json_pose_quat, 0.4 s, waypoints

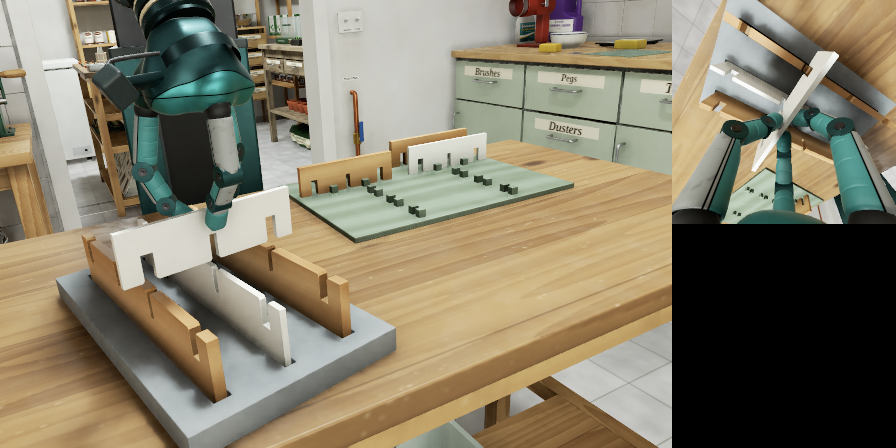R 490 -3 130, -1 -2 -100, -91 -41 1, 14, tips 0 -10 153, 16 9 153, -15 9 153. Base. Camera 976 -11 289, -90 23 -36, 27 96 -6
{"arm": {"position": [0.490, -0.003, 0.130], "rotation": [0.011, 0.839, -0.545, 0.004], "gripper": 0.014, "thumb": [0.000, -0.010, 0.153], "index": [0.016, 0.009, 0.153], "middle": [-0.015, 0.009, 0.153]}, "base": [0.000, 0.000, 0.000]}

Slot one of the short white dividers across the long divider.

{"arm": {"position": [0.493, -0.003, 0.125], "rotation": [0.004, 0.837, -0.548, 0.005], "gripper": 0.000, "thumb": [0.000, -0.006, 0.151], "index": [0.014, 0.008, 0.152], "middle": [-0.013, 0.007, 0.152]}}
